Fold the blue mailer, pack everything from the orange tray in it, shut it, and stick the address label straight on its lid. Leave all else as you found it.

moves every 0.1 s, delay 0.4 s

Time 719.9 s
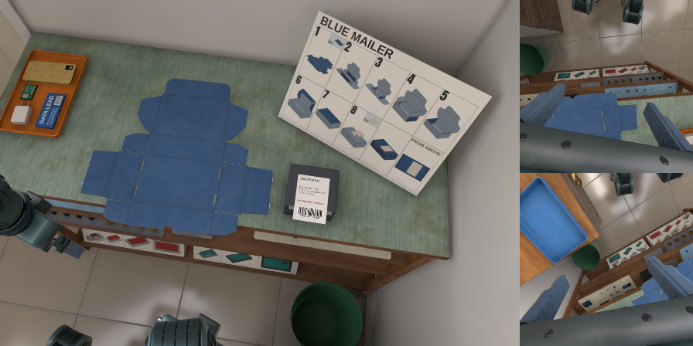C566 R479675252500600500412500547110e483635178 L408684300500600500412500547110e342663312

hold
B504499505
B516495517
B531490534
B544487547
B551486556
B553485558
B550486555
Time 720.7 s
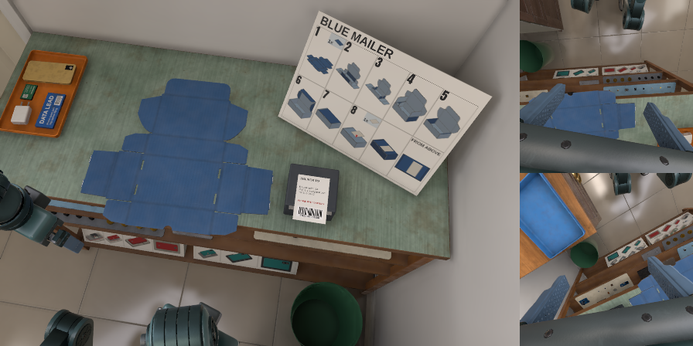C566 R481675262500600501409500542110e489635189 L408684306500600501410500543110e341663316

B542488546
B529492533
B514496516
hold
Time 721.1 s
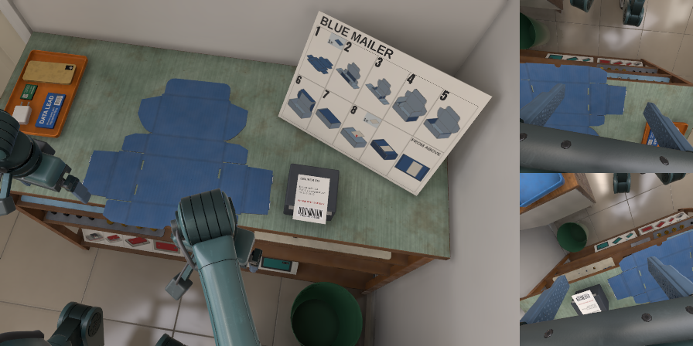C566 R486676298500600500403500526110e505635227 L405684329500600500404500527110e338663327

hold
hold
hold
hold
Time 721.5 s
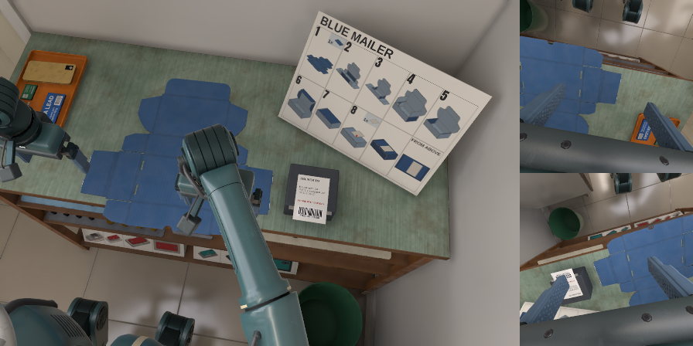C566 R485676311500600500402500520110e509635241 L403684337500600500402500521110e336663331

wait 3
R500501500e501497500 L500501500e499498501
Re502495500 Le498497501
Re503493500 Le497496502
Re504492500 Le497495502
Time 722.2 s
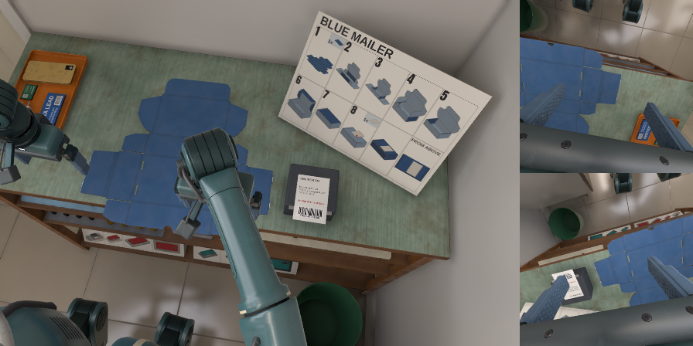C566 R485675311500600500402500520110e509635241 L403684337500600500402500521110e336663330

Re504491500 Le497494502
Re504490500 Le497494502
Re505488500 Le496493503
Re505486501 Le496491503
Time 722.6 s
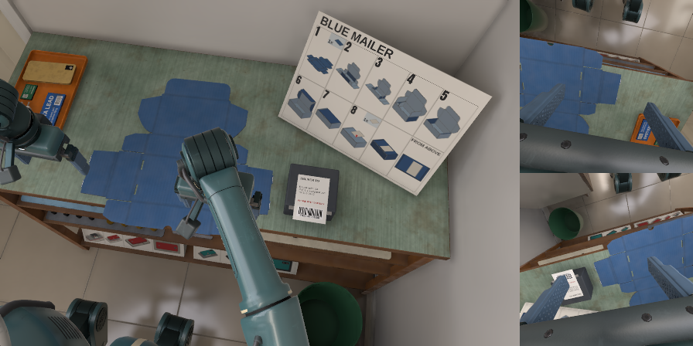C566 R485676311500600500402500520110e510632240 L403684337500600500402500521110e335661331

Re505486501 Le496491502
Re505486501 L500501500e496491502
Re505486501 Le496491502
Re505486502 Le496490502
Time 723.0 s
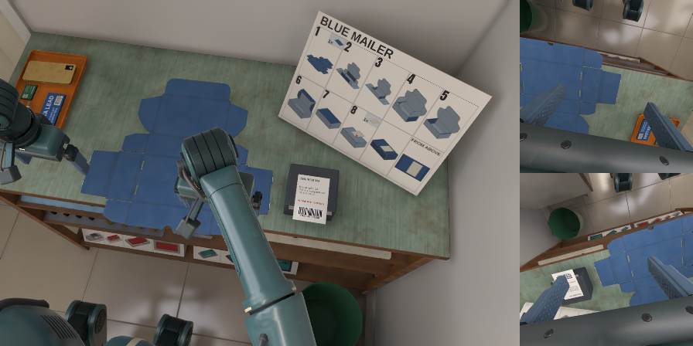C566 R485676311500600500402500520110e512626241 L403684337500600500402500521110e334657332

Re504485502 Le497490502
Re504485502 Le497490501
Re504485502 Le497491501
Re504485503 Le497490501
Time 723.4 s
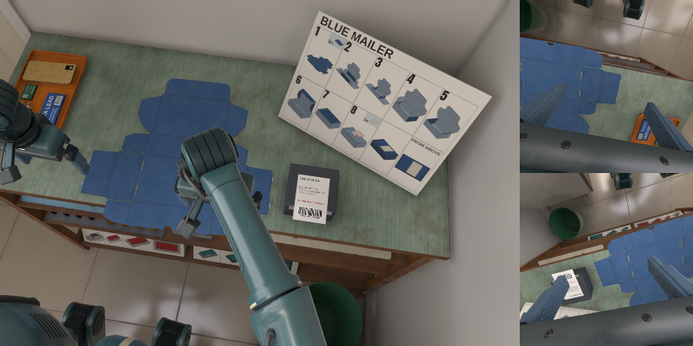C566 R485676311500600500402500520110e514620241 L403684337500600500402500521110e332653333

Re504485503 Le497490501
Re503486503 Le498491501
Re502488503 L500499500e498492500
R500499500e502490502 Le498493500
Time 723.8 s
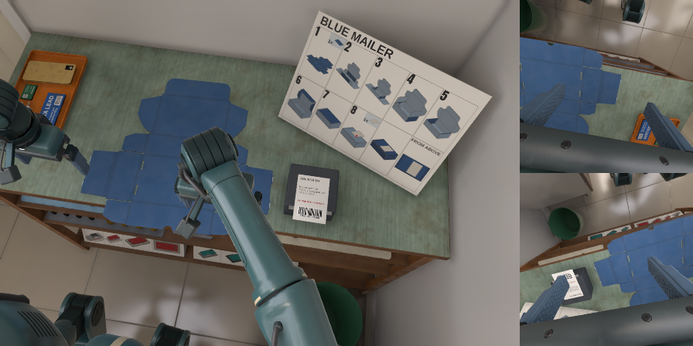C566 R485676311500600500402500520110e516614242 L403684337500600500402500521110e331649333

Re501492502 Le499495500
Re501494501 Le499496500
hold
Re501497501 Le500498500
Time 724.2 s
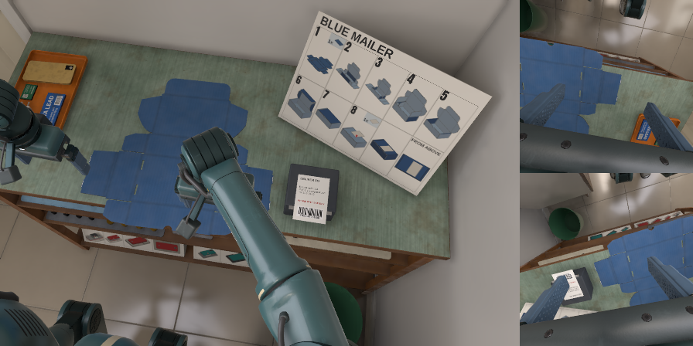C566 R485676311500600500402500520110e517608244 L403684337500600500402500521110e330645334

hold
hold
hold
hold
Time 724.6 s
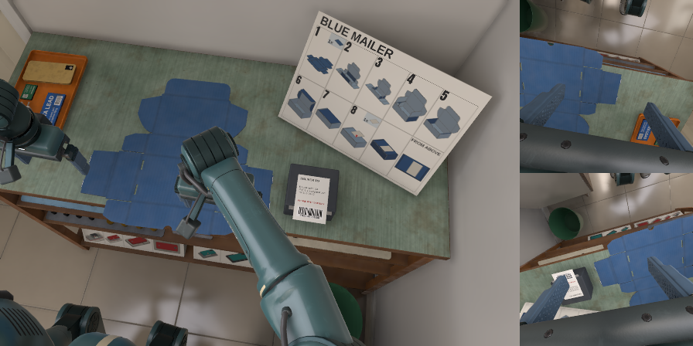C566 R485676311500600500402500520110e517606244 L403684337500600500402500521110e330644334

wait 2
R500502501501503501500
R501505503503506503500
R502507504504510506500e504506492
R503510505505513508500
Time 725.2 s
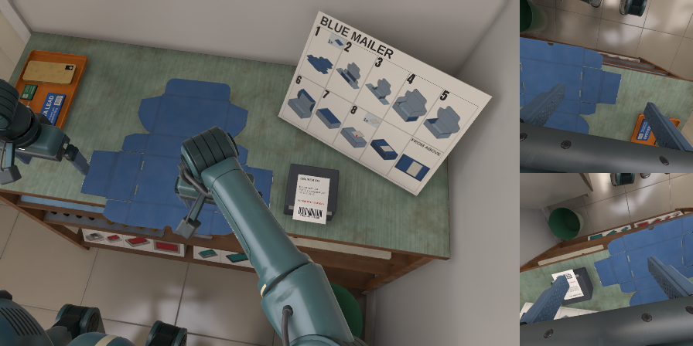C566 R485676311500600500402500520110e517606244 L403684337500600500402500521110e329644334

R503512507506517509500e507510489
R503515509507520511500e507511487
R502516511508523514500e509515485
R502517512509526517500e510519483
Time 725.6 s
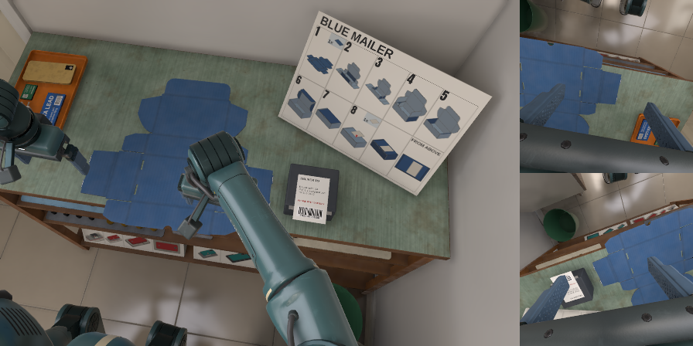C566 R486678312494600505405492531110e519609241 L403684337500600500402500521110e330644334

R502518513509529520500e510522482
R500519514508531522500
R499519515508532525500e510529483
R498519515507533528500
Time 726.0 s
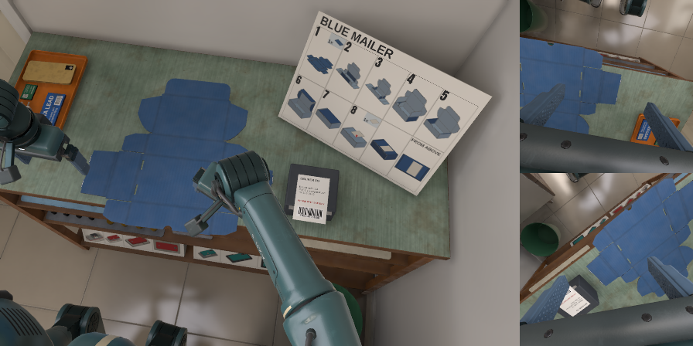C566 R487685316479596520423471557110e523615235 L403684337500600500402500521110e330644334

R496518515507534531500
R494517515506534533500
R492515515505533536500e504537489
R491514514504532539500
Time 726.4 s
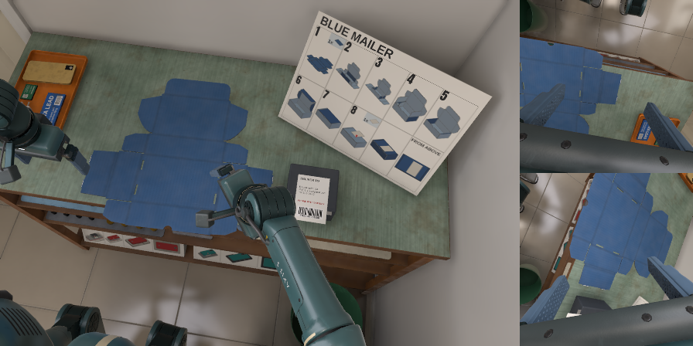C566 R487693323463581545472444578110e527628228 L403684337500600500402500521110e329644334

R488513512503531541500
R486513510502529542500
R484511508502527543500e496543501
R482510505502525544500e495537506
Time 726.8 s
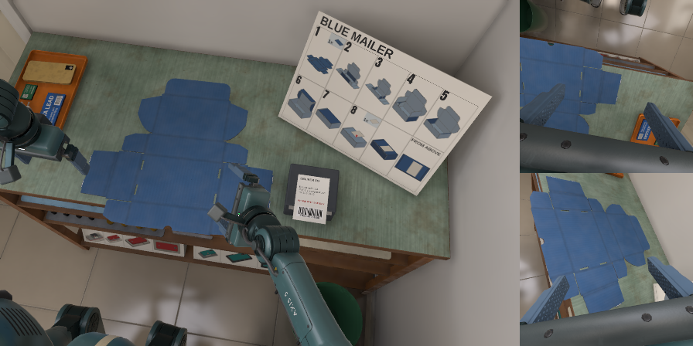C566 R484700329457554572543443569110e529645223 L403684337500600500402500521110e329644334

R479507503503523544500e493537508
R478509498502520543500e491539509
R478508496502518542500e490537511
R477506494502516541500e488534514
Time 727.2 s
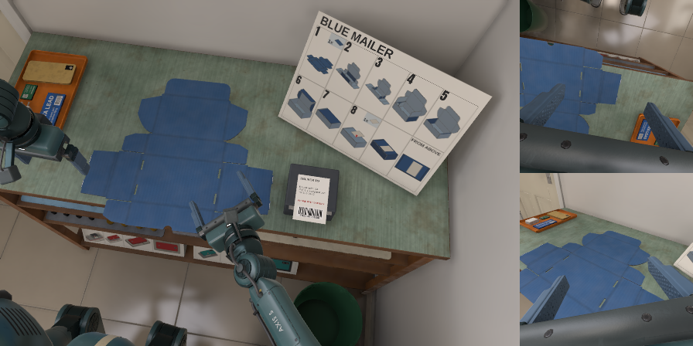C566 R478706333466526590592488538110e528663223 L403684337500600500402500521110e329644334

R476504492502514539500e487530515
R477505490502512536500e486528516
R478504489502511533500e486525517
R479503488502509531500e487522517
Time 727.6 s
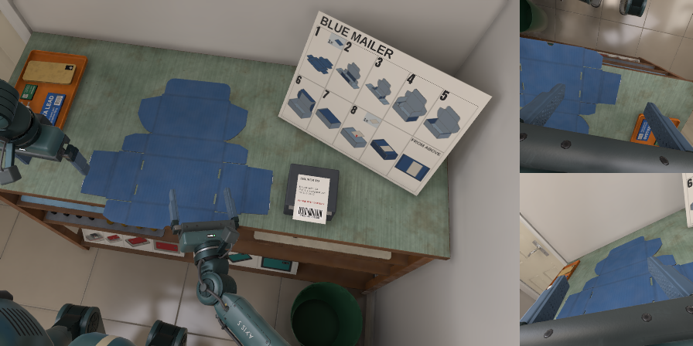C566 R468710332484507599587549510110e523679228 L403684337500600500402500521110e330644334

R481502488502508528500e487519516
R484502488502507524500e488516515
R486501489502506521500e489513514
R487501489501504518500e490511512
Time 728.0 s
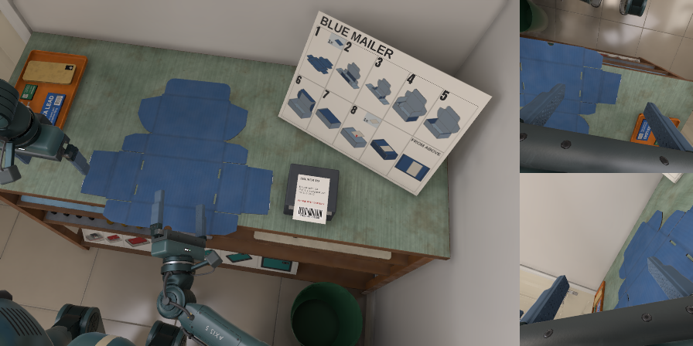C566 R458712327501500600550587500110e517690235 L403684337500600500402500521110e330644334

R489501491501503514500e492509510
R492501493501503511500e493507508
R495500495501502508500
R497500497501501504500e498502503
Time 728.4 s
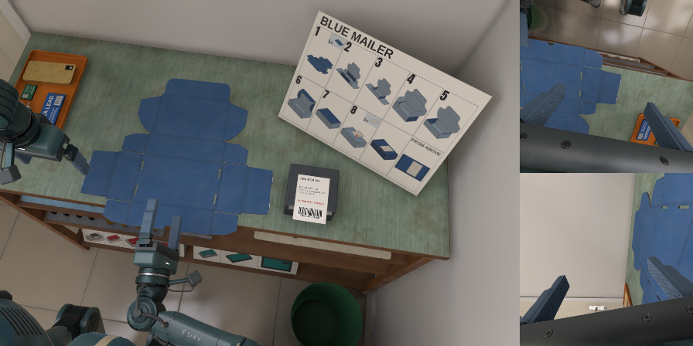C566 R451712322511499599516599499110e512696241 L403684337500600500402500521110e330644334

R499500498500501502500
hold
hold
R497508499500500499491 L510513505500499500494
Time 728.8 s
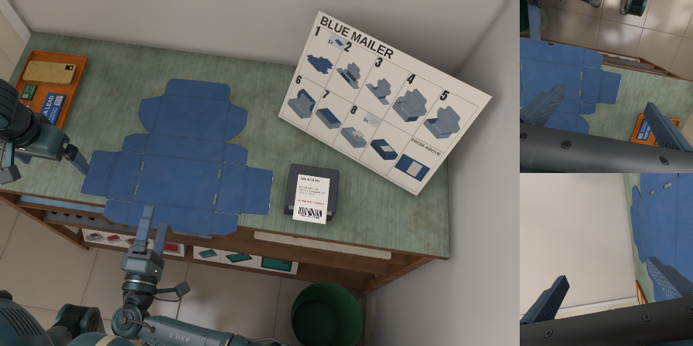C566 R448713319514500599501600500110e510699243 L403684337500600500402500521110e330644334

R494515497500500499482 L521525509500498500488
R494519497 L526530511
R495519497500499500484 L526529511500499500494
R494519497 L526528511500498499500
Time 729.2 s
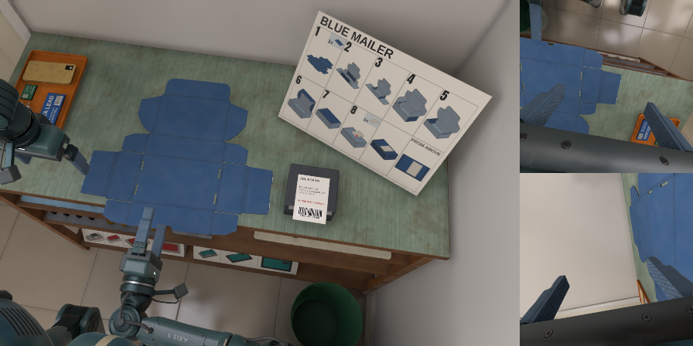C566 R448713318515500599500600500110e509699243 L403685337500600501402500520110e331645334

R494518497500500500490 L527528512501498499495
R494518497 L526529511501498500500
R495519498500500500491e493507503 L525530510500498500494
R494519499 L525530511
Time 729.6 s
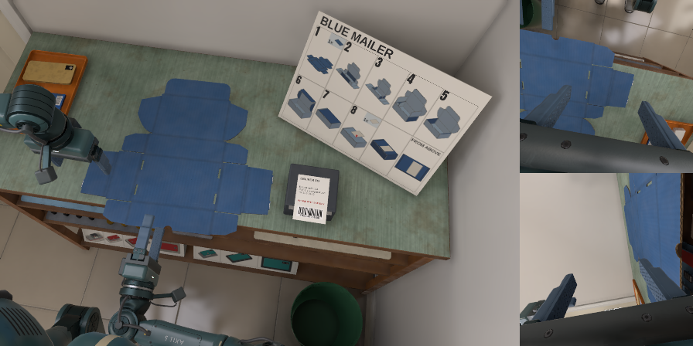C566 R445721317514500599501600500083e506703243 L414698342499600500402499518092e342651334

R494519500500500500491 L524531511501498499495
R494519500 L522532510
R494519500499500500492 L519533510501499500496
R494518501 L515536509500499500500
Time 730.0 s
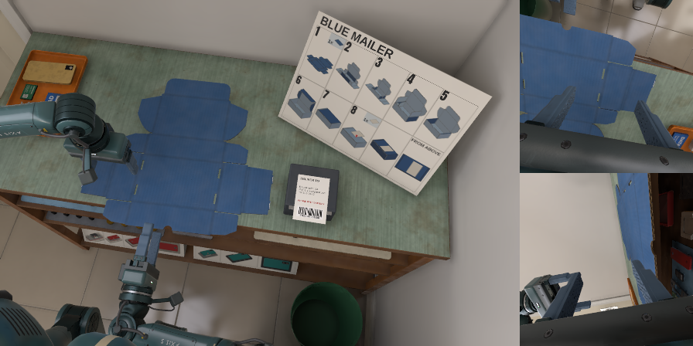C566 R442729316515500599501600500065e503706243 L426711347499600500401499515081e354657333

R495518502500500500492 L511538507
R495518502 L507539506
R495517501 L504537505
R497510500 L502523502
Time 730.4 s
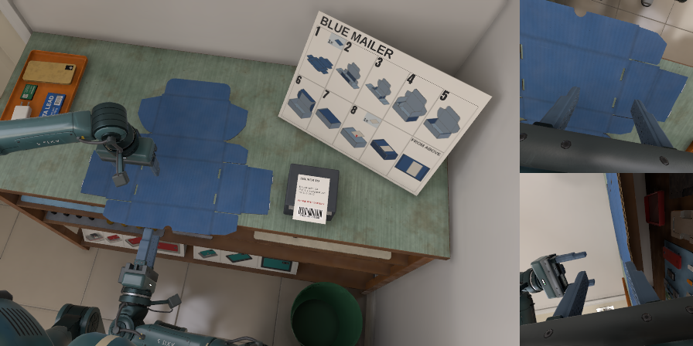C566 R440737316515500599501600500048e498710243 L435725351499600500401499513072e365664329

L501507500501500499503
R500501500
L500500501500500500496
hold
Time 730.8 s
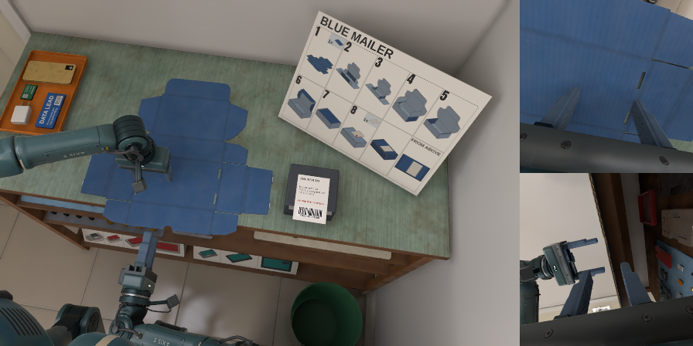C566 R438745317515500599501600500040e494712244 L437741354499600500401499513072e370670325

hold
R500499500
hold
hold
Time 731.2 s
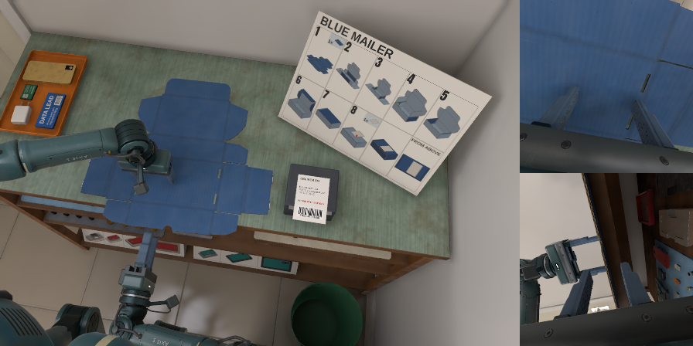C566 R437745317515500599501600500040e494713244 L438742354500600500401500513070e370670325

hold
hold
L500501500
L500502501
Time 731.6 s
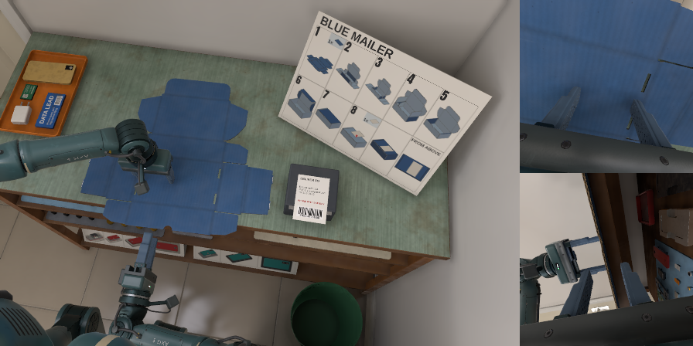C566 R437745317515500599501600500040e494712244 L438742354500600500401500513070e370670325

L500503500
L500503500
L500502500
L500502500
L500502500
L500502501
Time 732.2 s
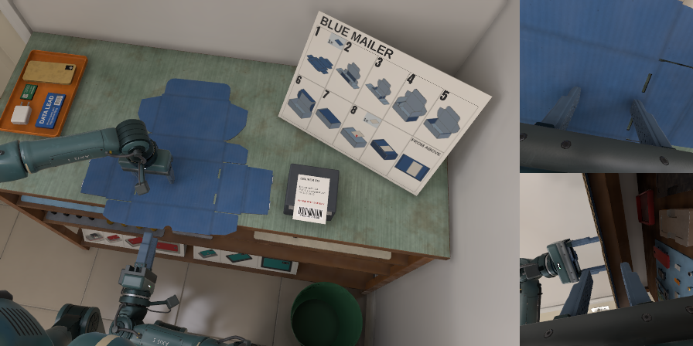C566 R437745317515500599501600500040e494712244 L438743354500600500401500513070e370671325

L500502501
L500502500
L500502499
L500502499
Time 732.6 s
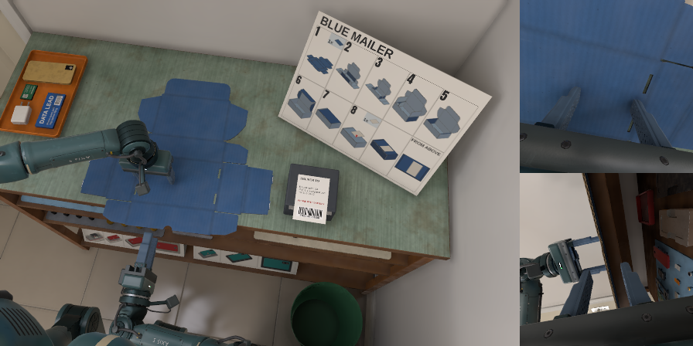C566 R437745317515500599501600500040e494712244 L438743354500600500401500513070e371671324

L500503500
L500503500
L500500500
hold
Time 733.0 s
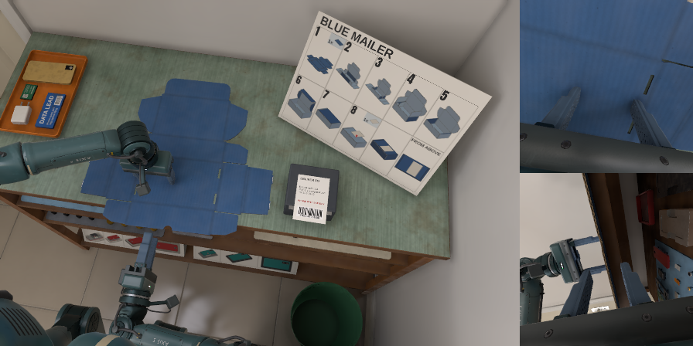C566 R437745317515500599501600500040e494712244 L438744354500600500401500513070e371672324

hold
hold
hold
hold
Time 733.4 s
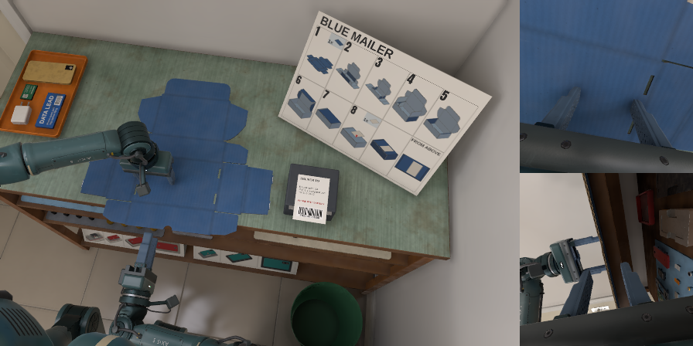C566 R437745317515500599501600500040e494712244 L438744354500600500401500513070e371672324

hold
L500500499
hold
L500500500
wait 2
L500501500
L500503500
L500504500
hold
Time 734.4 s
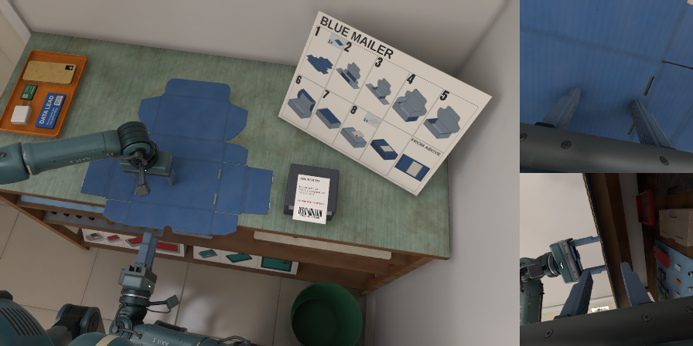C566 R437745317515500599501600500040e494712244 L438744354500600500401500513070e371672324

hold
L499504500
L494504498
L488504496
L484504494
L483504494
L483504494500501500500
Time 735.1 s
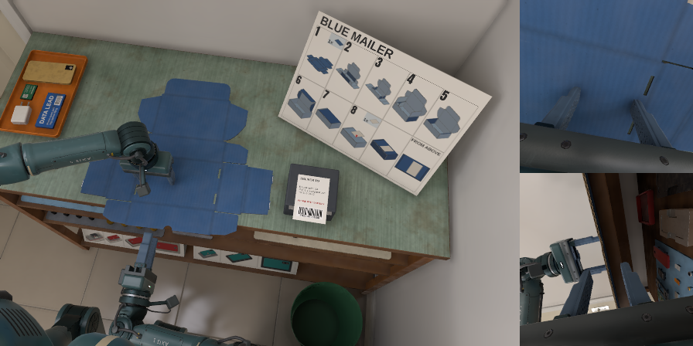C566 R438745317515500599501600500040e494712244 L437744354500600501401500513070e370672325

L483504494
L483503494
L484503495499501500500
L484504494
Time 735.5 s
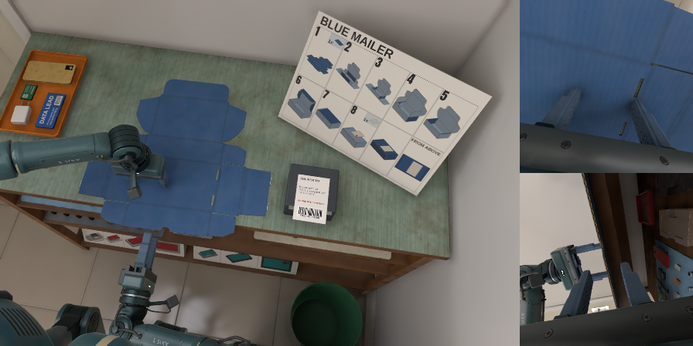C566 R437745317515500599501600500040e494712244 L431744352500600501401500513070e361672328

L484504494
L483504494
L483504494
L483504494
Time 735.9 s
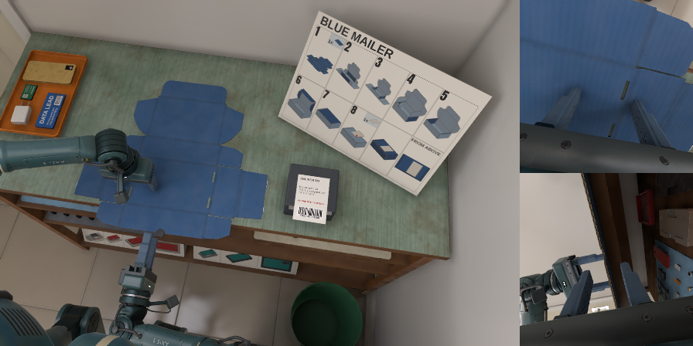C566 R437745317515500599501600500040e494712244 L425744349500600501401500515070e354672329

L484504495499501500500
L490504497
hold
hold
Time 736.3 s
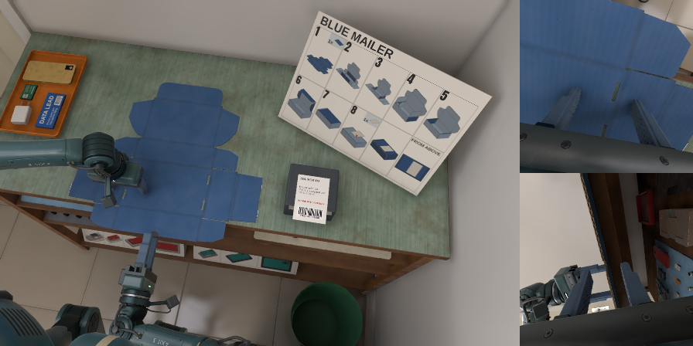C566 R438745317515500599501600500040e494712244 L419744347500600501401500515070e347671331

hold
R503500502500500500496 L495489499500500500495
R505500504500500500493 L491474500500500499491
R506500505 L488466503499499496500
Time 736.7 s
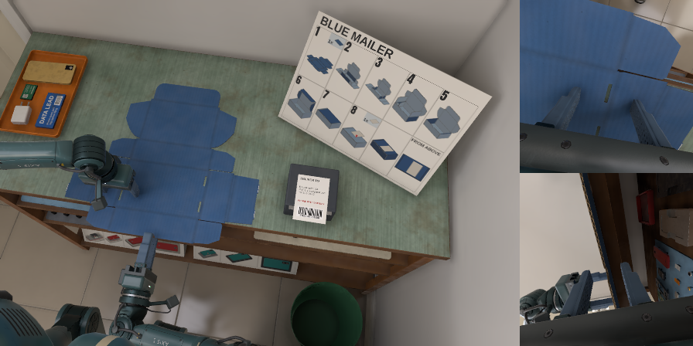C566 R438745317515500599501600500040e494712244 L416744346500600500401500516070e344671331

R507500504500500500497 L484468503498499494500
R507500504 L481472504498500492500
R506500504500500500496 L478475504498500491496
R506500504 L476476504498500490500
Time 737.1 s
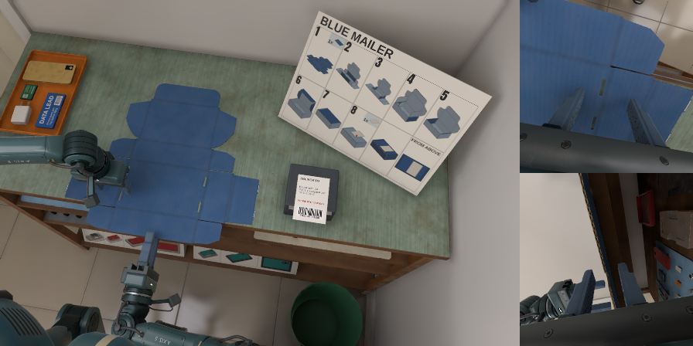C566 R439745318515500599501600500033e495712244 L412735346502600500401502515061e338667332

R507500504500500500497 L475477504498500488500
R506500504 L474477504498500488500
R506500504500500500496 L474477504498500488497
R506500505 L474478504498500488500
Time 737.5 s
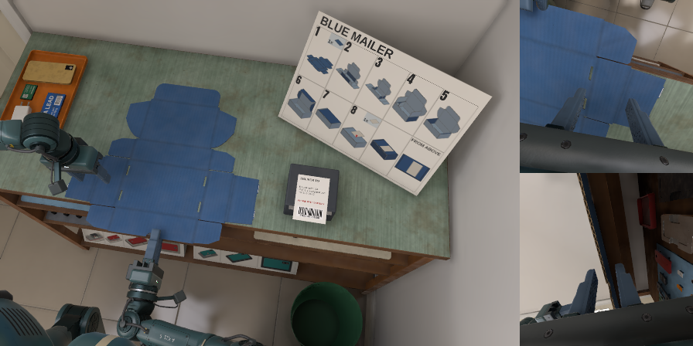C566 R442745320515500599501600500026e497710244 L403724348516599498402516515057e321663331

R506500505500500500497 L473479503498500488500
R504500505 L473479503498500488500
R502500505500500500496 L473479504497500487496
R500500505 L473479504497500487500
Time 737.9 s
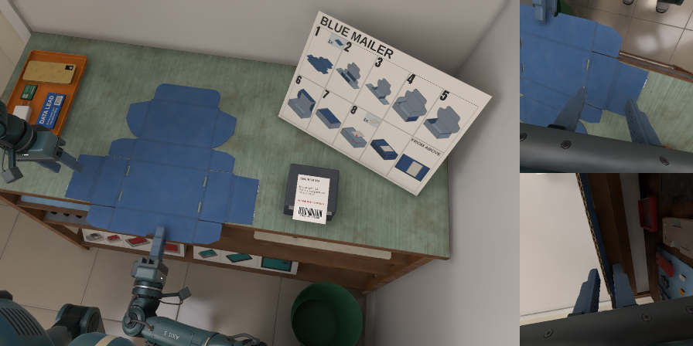C566 R445745322515500599501600500019e499709245 L391713349534594495407534514054e303661323

R499500505 L475481503498500488500
L485488502499500493500
R500500501 L495496501
hold
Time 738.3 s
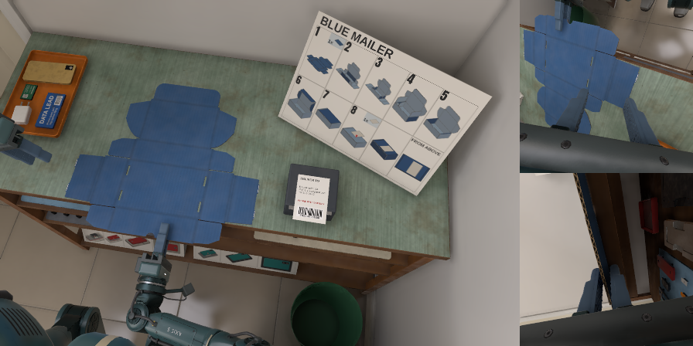C566 R446745324515500599501600500012e499709245 L379704351552585492416552513050e288660313

hold
R500500500500500500488
hold
hold
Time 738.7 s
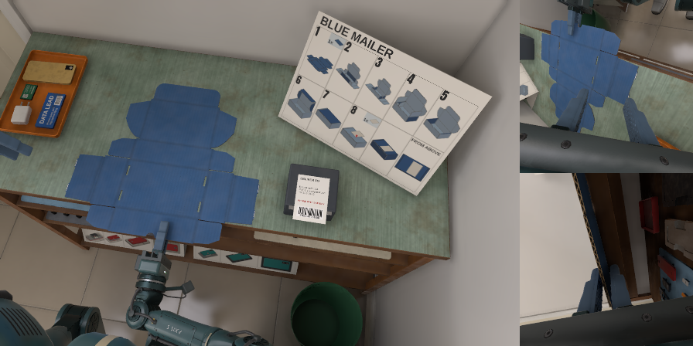C566 R446745325515500599501600500012e499709246 L375701351557582492419557512050e285660310

hold
hold
hold
R495500498
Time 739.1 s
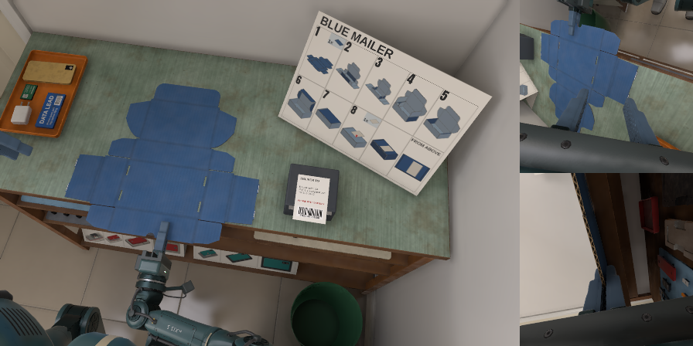C566 R446745325515500599501600500003e499709246 L375701351557582492419557512050e285660310

R490499496
R488500495
R487500495
R487500495
R488500496
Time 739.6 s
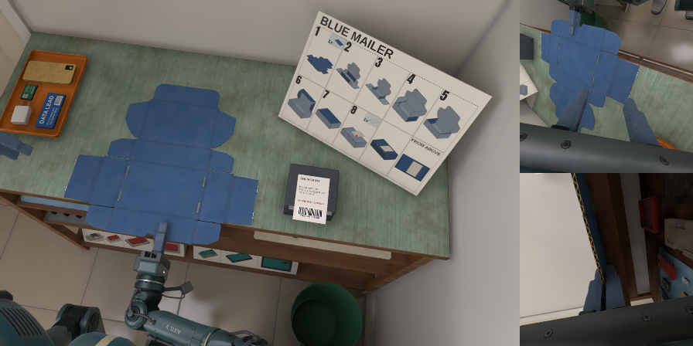C566 R444745324515500599501600500003e498710246 L375701351557582492419557512050e285660310

R488500496
R489500496
R493500497
hold
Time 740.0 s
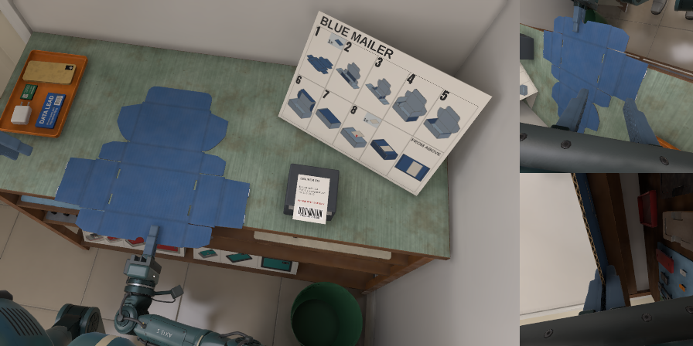C566 R438745322515500599500600500003e494712245 L375701351557582492419557512050e285660310

hold
R501500500500500500515
R501500500500500500511
Re501499504
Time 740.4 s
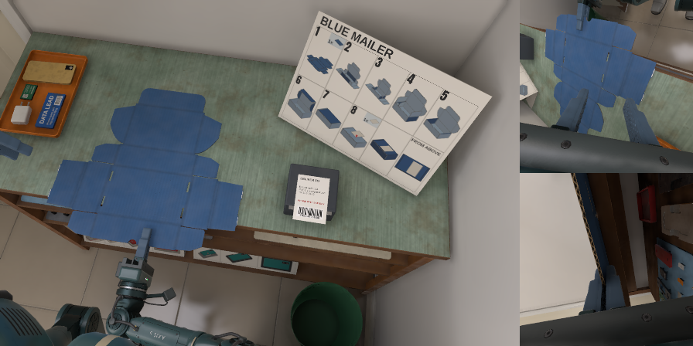C566 R435745321515500599501600500003e492714245 L375701351557582492419557512050e285660310

hold
R500500501
R500501506
R501501511
R502500514
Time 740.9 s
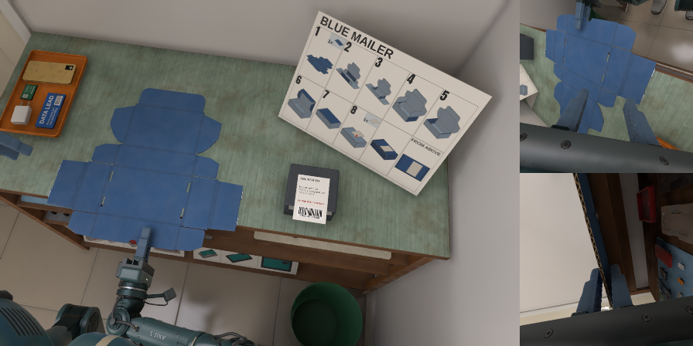C566 R436745321515500599500600500014e492713246 L375701351557582492419557512050e285660310

R502500514
R502500514
R503500512
R502500507
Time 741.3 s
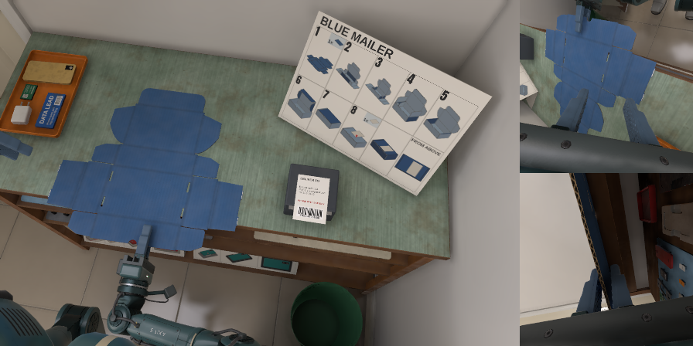C566 R436745324515500599501600500014e492713248 L375701351557582492419557512050e285660310

hold
hold
R500500500500500500486
hold
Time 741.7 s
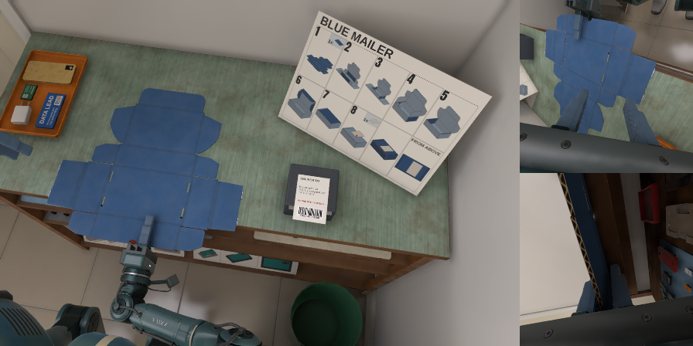C566 R437745330515500599501600500014e492713250 L375701351557582492419557512050e285660310

hold
hold
hold
hold
hold
